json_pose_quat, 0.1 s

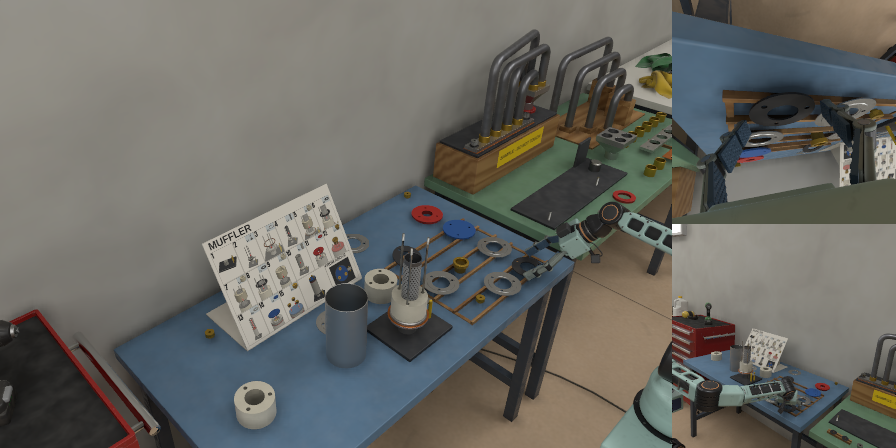R 564 -384 29, 59 34 -73, -50 87 0, 107. Base. Camera -68 1009 1144, 60 -57 -57, -69 -73 0
{"arm": {"position": [0.564, -0.384, 0.029], "rotation": [0.353, -0.241, 0.899, 0.092], "gripper": 0.107}, "base": [0.000, 0.000, 0.000]}

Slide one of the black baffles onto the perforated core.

{"arm": {"rotation": [0.353, -0.240, 0.900, 0.092], "gripper": 0.088}}
